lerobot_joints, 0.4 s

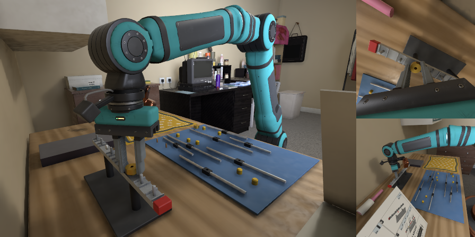R joints 6 25 76 0 77 148, 906 -87 110, 1 0 -100, 43 -90 1, 26. Base. Camera 1112 200 303, -75 -60 -27, -62 79 -3
{"j1.pos": 5.9, "j2.pos": 25.4, "j3.pos": 76.5, "j4.pos": 0.1, "j5.pos": 77.0, "j6.pos": 148.4, "grip.pos": 24, "forward.pos": 0.0, "left.pos": 0.0, "turn_left.pos": 0.0}

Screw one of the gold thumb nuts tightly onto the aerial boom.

{"j1.pos": 5.9, "j2.pos": 25.4, "j3.pos": 76.5, "j4.pos": 0.1, "j5.pos": 77.0, "j6.pos": 148.4, "grip.pos": 38, "forward.pos": -0.1, "left.pos": 0.0, "turn_left.pos": 0.0}
